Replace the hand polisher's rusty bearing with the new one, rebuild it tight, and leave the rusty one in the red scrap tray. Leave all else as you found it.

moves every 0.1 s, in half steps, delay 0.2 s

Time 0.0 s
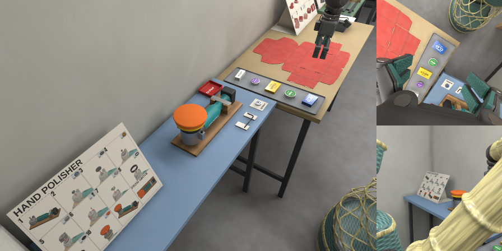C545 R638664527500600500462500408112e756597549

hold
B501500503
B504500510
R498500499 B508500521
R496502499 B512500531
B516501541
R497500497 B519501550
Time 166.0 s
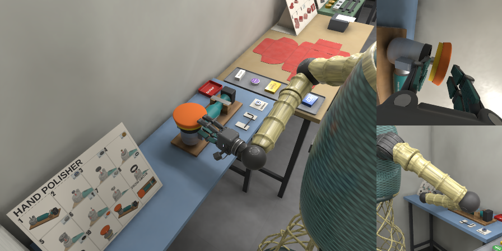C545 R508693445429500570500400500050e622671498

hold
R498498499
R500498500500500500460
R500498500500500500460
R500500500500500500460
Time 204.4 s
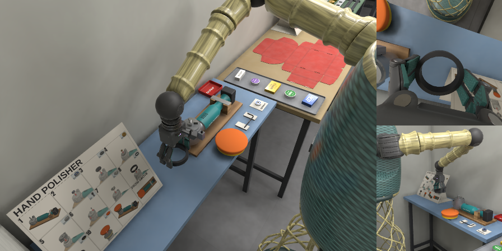C545 R480695410500600500440500420091e552583493

R474532414e440534445
R478548422e442542444
R478558428e446546445
R476564428
R477570426
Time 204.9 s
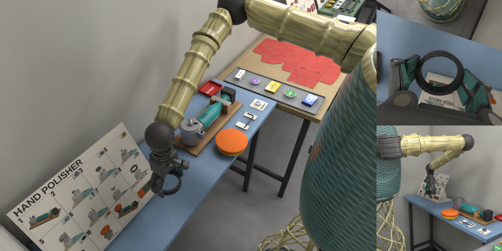C545 R474704386500600500440500420091e534591477

R479568433
R484560445
R491548468
R495536488
R499530497
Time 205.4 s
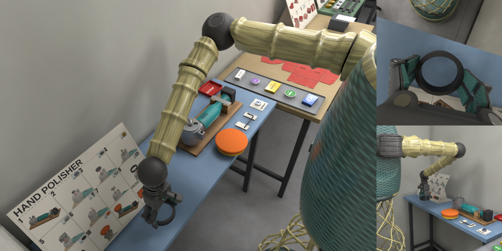C545 R468722369501600500440500420091e521604461

R500528500
R499520502e502520501
R500510500
R502506501
R500504500
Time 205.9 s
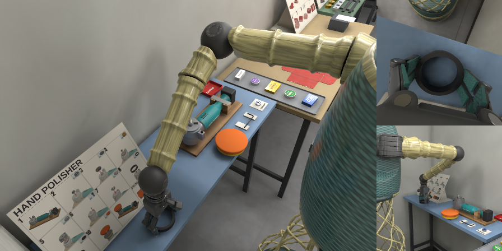C545 R468729369500600500440500420091e520610459

hold
hold
hold
hold
R500500500500500500520
hold
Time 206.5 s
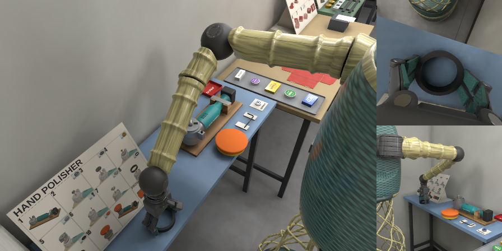C545 R468729369500600500441500420091e520611459

hold
hold
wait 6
R502490501
R502476501
R501460503
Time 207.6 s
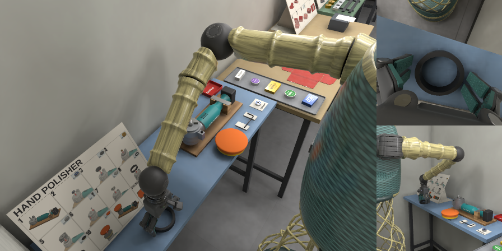C545 R468729369500600500441500420111e520611459

R503452505500500500497
R507448519
R512448535501500498491
R518446558
R526446571500500500494
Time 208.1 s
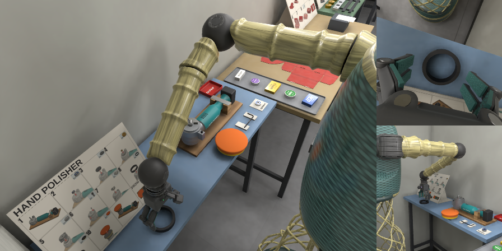C545 R469719370500600500441500420108e522604462

R530446579e556458568
R529448580501500498494e561462567
R528450578
R524450577501500498494
R526450577
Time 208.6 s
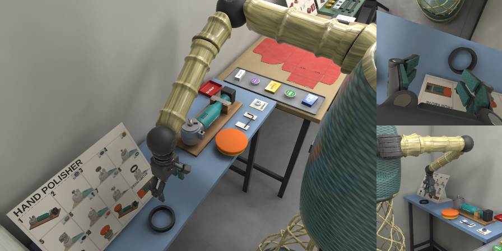C545 R475705389499600500441500420090e535592478

R528450578500500500495
R527456580
R526466584501502498496
R525478587e571488547
R524490591501500498496
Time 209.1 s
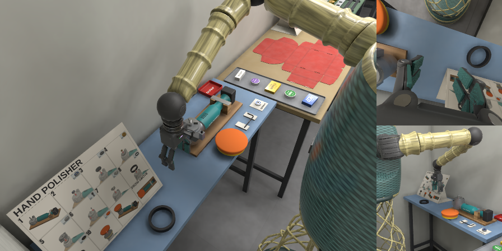C545 R483691410499600500441499420079e553581493

R525494596
R524494598500500500496
R525492596
R525494594501500498496
R524496591e569502528
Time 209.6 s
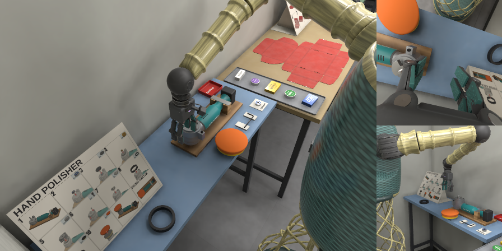C545 R489688433500600500440500420067e573579505

R522500584e562506524
R515508559502500501500e539508514
R506514533
R502516515
R501512509
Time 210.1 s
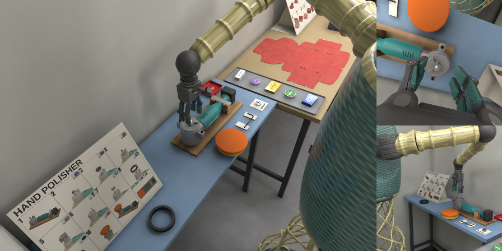C545 R495688458500600499440499420062e590579512

hold
R502502501
hold
hold
hold
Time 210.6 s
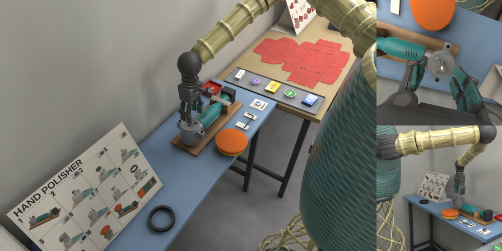C545 R496690461500600500440500420062e591580512

hold
R500506500
R498514499
R498520499
R500524500
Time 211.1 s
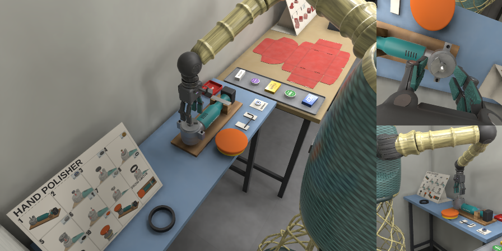C545 R496691461500600500440500420062e591581512

R500528500
R500528500
R500522500
R500514500
R499506497
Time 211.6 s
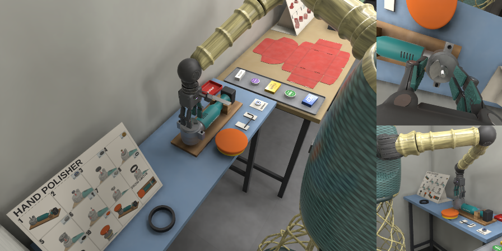C545 R496698461500600500440500420062e589584512

hold
hold
R500500500500500500460
R500500500500500500460
R500500500500500500460
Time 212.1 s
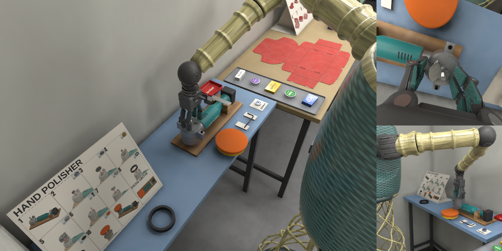C545 R496700461500600500440500420062e588585512

R501498498500500500460
hold
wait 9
R499496497
R499494497
R499494497
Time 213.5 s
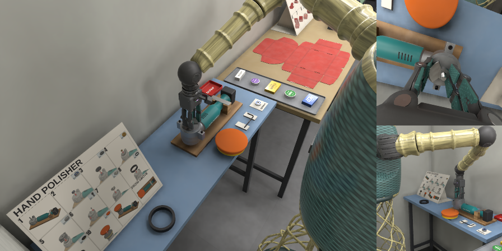C545 R496700461500600500440500420040e588585512

R499492497
R499492497
R499492497
hold
R499496497
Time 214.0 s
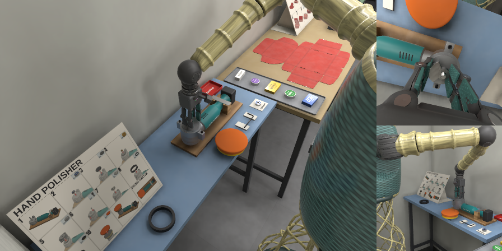C545 R496698461500600500440500420040e589584512

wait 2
R498492499
R498488499
R501482498
R501478498
R500476500
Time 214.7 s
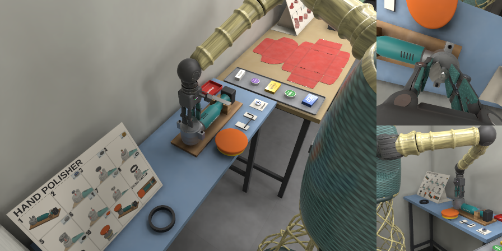C545 R496697461500600500440500420040e589583512

R498476499
R500476500
R500478500
R500480500
R500484500
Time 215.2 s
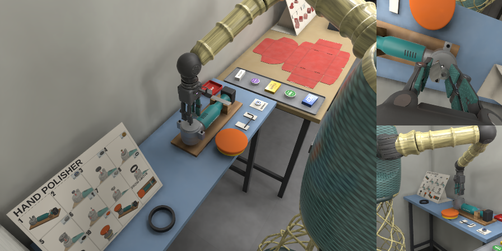C545 R495691461500600500440500420040e591580512

Re505504504
hold
hold
hold
hold
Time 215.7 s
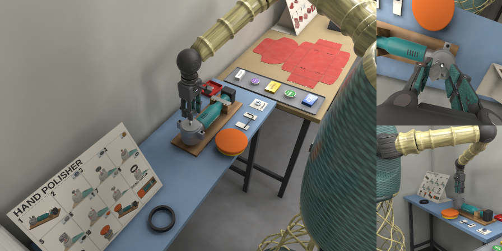C545 R496688461500600500440500420040e592579512

hold
R499500477
R496502453
R491504428
R488506410
R486510403
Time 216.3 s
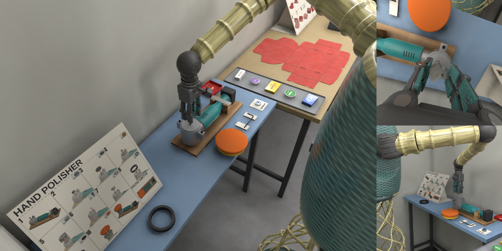C545 R495688456500600500440500420040e589579511

R485510407
R484508409e436510470
R486508405e433512466
R485510401e430512463
R484512403
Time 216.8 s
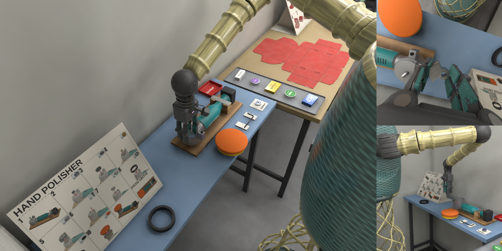C545 R491691432500600500440500420040e571580504

R486530410
R487542421
R491560428
R494572433
R493578435e447562461
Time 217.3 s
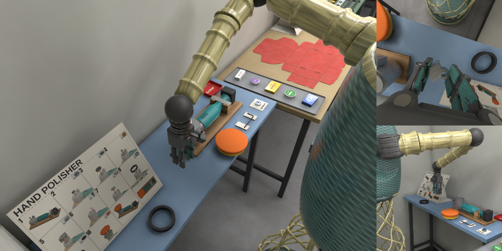C545 R488697408500600500440501420040e552585493

R494574439e453564462
R497560457
R501544477
R500534492
R500530500
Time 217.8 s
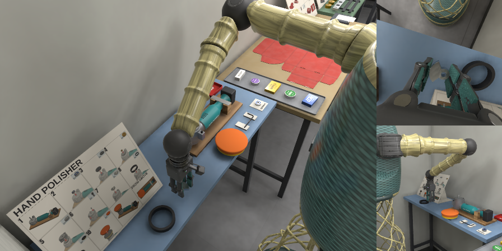C545 R486717391500600500440501420040e538599482

R499526502
R500522500
R500514500
R500508500
R500506500
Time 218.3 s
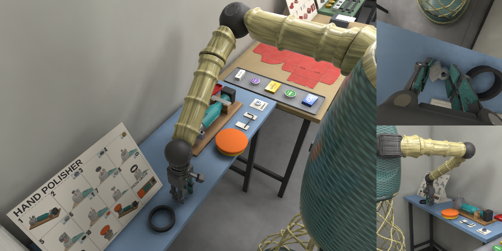C545 R486725391500600500440500420040e536605480

R500504500
hold
hold
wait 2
R500500500500500500517
hold
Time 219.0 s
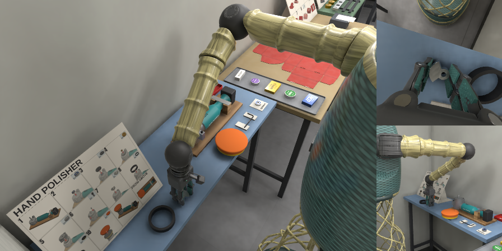C545 R486727391500600500440500420040e536606480

hold
hold
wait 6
R500488500
R502476501
R501462503
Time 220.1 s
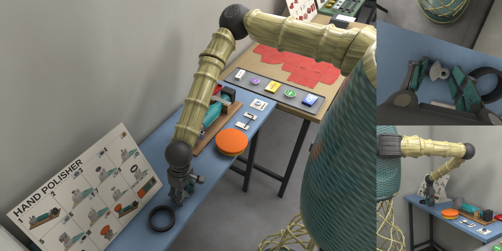C545 R486727391500600500440500420057e536606480

R504454508500502500500
R518452522500512500500e528474530
R533456542500522500500
R545460556500528500500
R551462564500530500500
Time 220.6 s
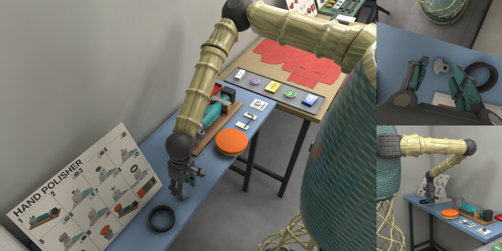C545 R487717393500600500437500422057e540599483

R555464565499532497500e578476558
R555464565499532497500e583474557
R554468567501532498500e584478553
R554474567498532499500
R551486564496532499500
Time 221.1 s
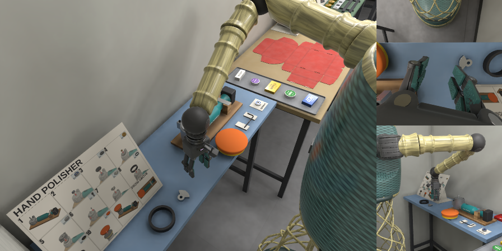C545 R501706410500600500418499443057e559591499

R549490564494530498500
R547498563492530498500
R545500564490532499500e607510540
R547500563490532499500e611514535
R550500560492530500500e607510527
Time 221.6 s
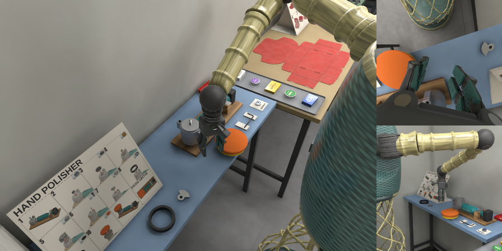C545 R515702428499600495405498469057e585589511

R549502559492530500500e606508523
R546502560492530500500e605508518
R548504561492530500500e605510512
R547502563492532500500e606508508
R545500562492532500500e606510502
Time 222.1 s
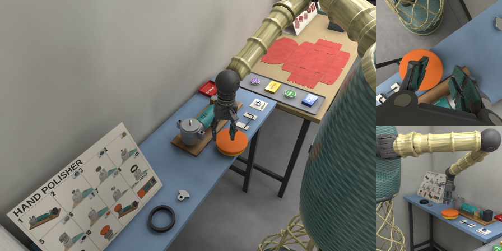C545 R528703444497599487400496498057e614592518

R545500562492530500500e603506499
R546502560492530500500e603514492
R543496564492532500500
R547504563490530499500
R545504564489528501493
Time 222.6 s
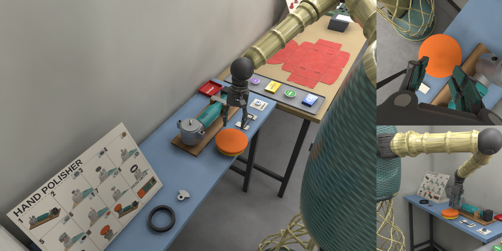C545 R540703462492598480404497527057e643594519

R547518565486524506500
R546526567480520510487
R548532567477518512500
R546534567479518512497
R540528552484514512500
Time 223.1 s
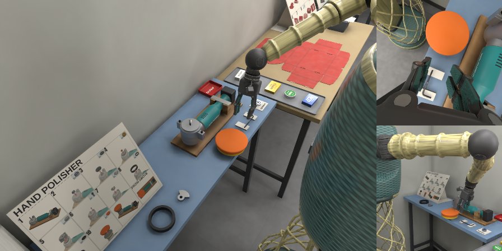C545 R552706477484595472413499549047e670599513

R529518536487510508500
R516508517
R503502505499502502500
hold
hold
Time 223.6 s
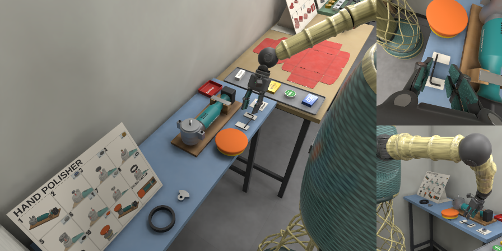C545 R563713492470587460420500559040e683602508

hold
R500506494495500503493
R500514487489500507479
R502522482484500512500
R504526480481500513497
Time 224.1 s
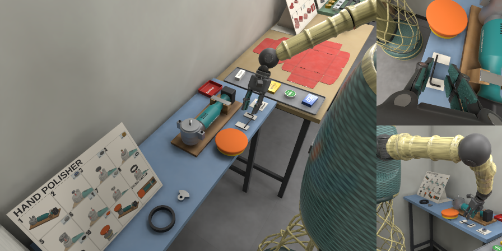C545 R562714491469585458420500560028e684603508

R502524486486500510500
R499520491494500506500
R499516496
R499514496
R501514498
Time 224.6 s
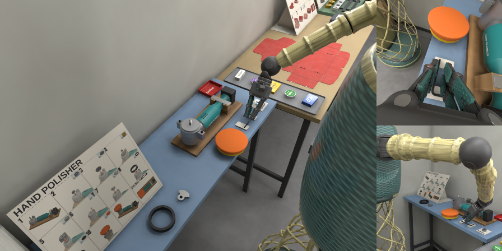C545 R563720488462577449420500560016e682605508

R501514498
R501512498
R501508498
hold
R498500499
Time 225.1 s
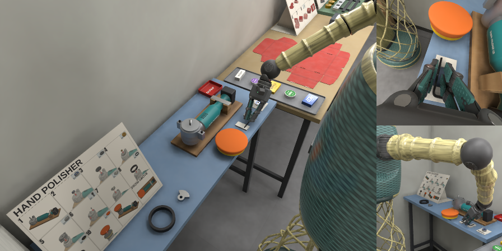C545 R563724487462577449420500560016e680606509

hold
R498500499498500499500
hold
hold
R501498498502500501484
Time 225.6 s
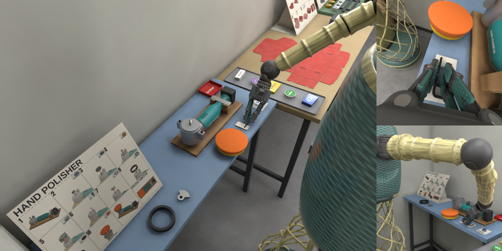C545 R563724487462576448420500560016e680606509

hold
R501500498500500500500
hold
hold
hold
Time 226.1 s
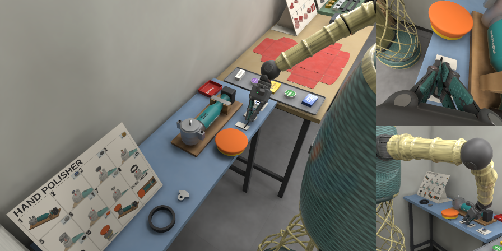C545 R563724487462577448420500560005e680606509

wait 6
R498492499
R498482499
R498470499
R500462500
R501460498
R499462497
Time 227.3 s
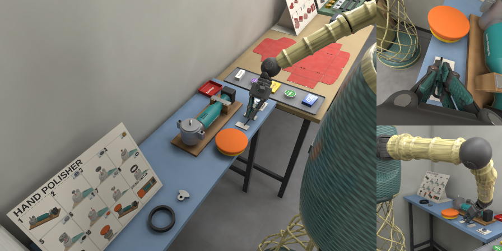C545 R563719488462577449420500560005e682605509

R499470497
R501478498
R501488498
hold
R498500499
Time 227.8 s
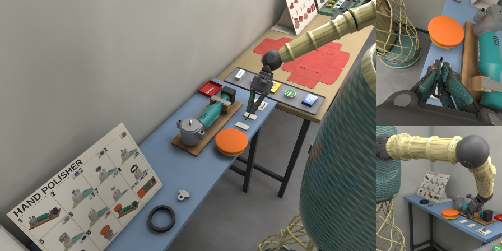C545 R563711487462577449420500560005e687604507

hold
hold
hold
R495494496506496502500
R490488493511490504500
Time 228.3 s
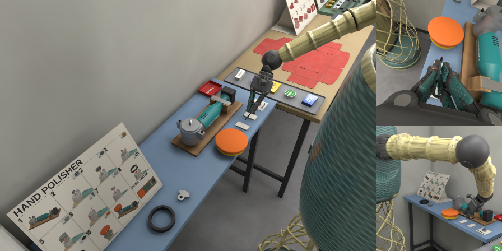C545 R563711487462577448420500560005e687604506

R485482489518486503500
R479478485524482505500
R478476485527478508500
R478476485527478508500
R479476487525480508500
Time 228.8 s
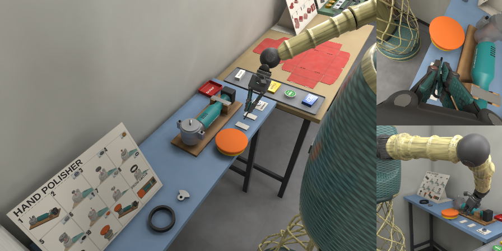C545 R559708485464582456413489548005e686603507

R479478487525480508500
R479478485525478508500
R481478486525478506500
R481478486527480506500
R480478483527480508500
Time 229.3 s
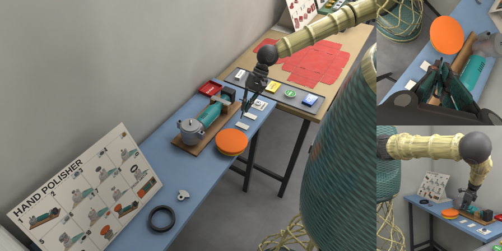C545 R554702482466589469407473526005e683601508

R478478483525478508500
R478478485525478508500
R476478484525480508500
R476480484527480506500
R477482480527478506500e476500511
